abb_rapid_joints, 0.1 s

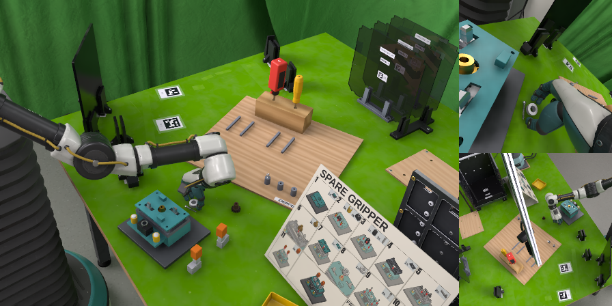R joints 41 27 44 56 -97 -105, 480 -383 19, -1 0 -100, 4 100 0, 36, tips 15 21 124, 24 72 125, 6 72 125, -10 40 66, -22 39 60. Torso joints 374. Base. Camera -92 -1220 1088, 48 58 -66, 78 -62 3
MoveAbsJ [40.6,26.8,44.4,55.6,-97.5,-104.8], vmax, fine, tool0;
g_MoveTo 36.2;
Set_thumb [15.0,21.2,124.3];
Set_index [23.8,72.3,125.4];
Set_middle [6.3,72.5,125.1];
Set_ring [-10.3,40.0,65.8];
Set_little [-21.5,39.3,59.9];
Set_torso [374.3];
Set_base [0.0,0.0,0.0];

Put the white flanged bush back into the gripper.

MoveAbsJ [40.7,26.8,43.8,55.5,-97.1,-105.3], vmax, fine, tool0;
g_MoveTo 36.7;
Set_thumb [15.1,20.8,124.4];
Set_index [23.8,72.0,125.5];
Set_middle [6.7,72.4,125.2];
Set_little [-21.3,39.3,60.0];
Set_base [0.1,-0.1,0.0];
